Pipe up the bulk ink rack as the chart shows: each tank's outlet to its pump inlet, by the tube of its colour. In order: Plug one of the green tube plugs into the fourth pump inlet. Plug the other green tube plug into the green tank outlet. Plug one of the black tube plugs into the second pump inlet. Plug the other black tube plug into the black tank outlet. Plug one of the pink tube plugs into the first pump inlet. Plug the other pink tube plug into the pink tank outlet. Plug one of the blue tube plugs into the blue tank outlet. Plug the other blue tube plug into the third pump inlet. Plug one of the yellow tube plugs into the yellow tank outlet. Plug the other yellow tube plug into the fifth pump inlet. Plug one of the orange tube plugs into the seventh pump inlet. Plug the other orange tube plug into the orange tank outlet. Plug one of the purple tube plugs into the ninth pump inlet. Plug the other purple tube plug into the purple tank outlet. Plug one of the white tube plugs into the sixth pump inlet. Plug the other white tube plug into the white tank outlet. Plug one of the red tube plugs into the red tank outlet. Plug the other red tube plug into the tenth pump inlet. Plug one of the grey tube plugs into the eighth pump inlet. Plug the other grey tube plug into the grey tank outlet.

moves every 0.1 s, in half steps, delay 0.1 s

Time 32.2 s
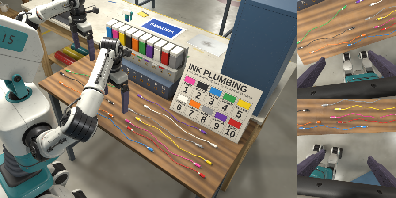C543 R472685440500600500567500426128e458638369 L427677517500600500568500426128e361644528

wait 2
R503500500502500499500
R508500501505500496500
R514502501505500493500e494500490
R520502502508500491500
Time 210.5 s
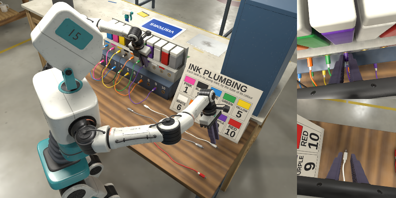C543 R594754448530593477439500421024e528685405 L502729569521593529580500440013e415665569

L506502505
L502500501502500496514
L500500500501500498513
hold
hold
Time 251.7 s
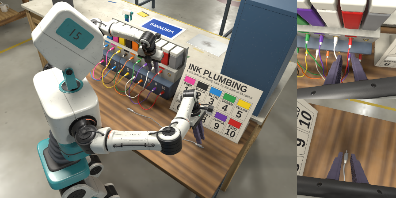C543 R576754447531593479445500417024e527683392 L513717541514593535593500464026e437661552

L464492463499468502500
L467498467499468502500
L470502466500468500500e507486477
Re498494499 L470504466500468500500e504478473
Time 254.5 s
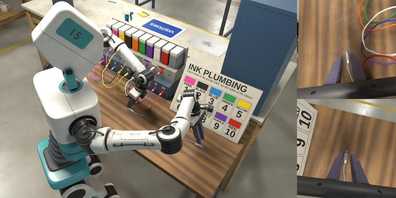C543 R576754447532593479445500417024e527682392 L483754507469593520554500584024e450665539

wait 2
R500506500 L500506500
R500512500 L500514500
R498524499 L500526500
R498534499 L500534500
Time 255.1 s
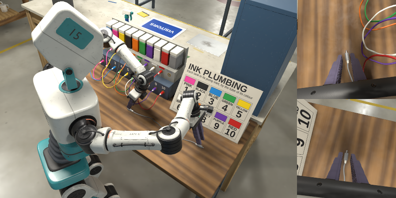C543 R575756447532593479445500417024e527683392 L483757507469593520554500584024e451666539

R500536500502498501500 L499536502
R499530502 L499532502
R499520502 L499522502
R499512502 L499512502
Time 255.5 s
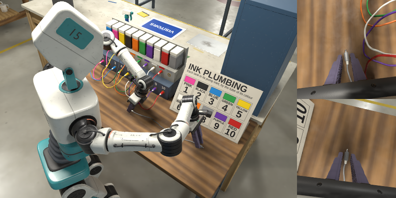C543 R575763447531593480446500416024e528686392 L482764507469593520554500584024e452670539

R500506500
hold
hold
R500500500500500500476 L500500500500500500476
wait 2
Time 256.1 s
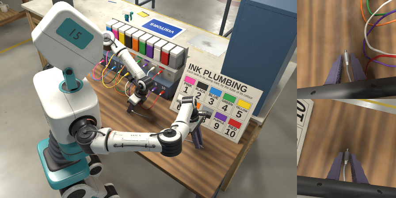C543 R575765447531593480446500416024e528687392 L482765508469593520554500584024e453671539

hold
hold
hold
hold
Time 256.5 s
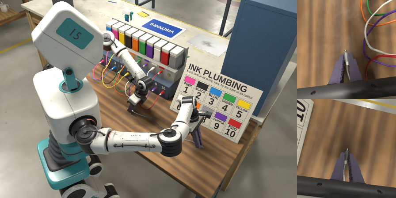C543 R575765447531593480446500416012e528687392 L482765508469593520554500584013e453671539

hold
R498490499 L500492500
R496480498 L499480497
R495464496 L497464496
R494448495500498500500 L495448496500502500500
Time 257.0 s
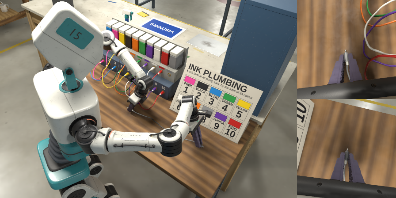C543 R575763447531593480446500416012e528686392 L482763507469593520554500584013e452670539

R488436497500494500500 L495434496500506500500
R483432499500492500500 L495426497500510500500e479458492
R481430502500490500500 L496424498499516502500
R480430506497486501500 L496424503501520503500
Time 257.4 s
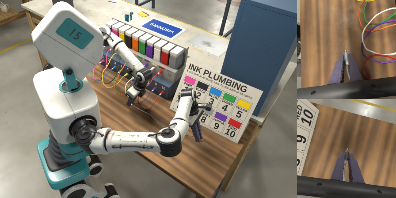C543 R572749447533593482449501414012e526681388 L481749507470593521558500581013e448662539

R477434511497482501500e489466495 L498426508502524501500
R475436515500480500500 L499428511500528500500
R470442517500478500500 L498434513500532500500
R470450517500476500500 L500444513502532501500
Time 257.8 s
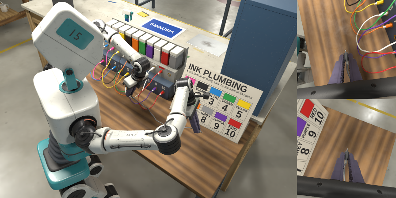C543 R567734449535593486461500408012e524674386 L481732508475593527572500569013e443655539

R473458518500476500500 L503452517502532501500
R473464520499476502500 L504458520500532500500
R473470525499476502500 L505464522500532500500e474474503
R473474525500476500500 L505470522500532500500e470468497
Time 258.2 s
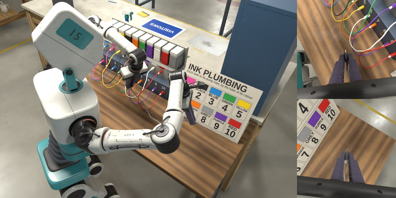C543 R561724453537593492479500402012e522670385 L481721511482593532587500549013e439651540

R473476525500476500500 L505474522500532500500
R474480527500474500500 L507478523500532500500
R475484528500474500500 L508480526502532501500
R476486526500474500500 L508484526502532501500
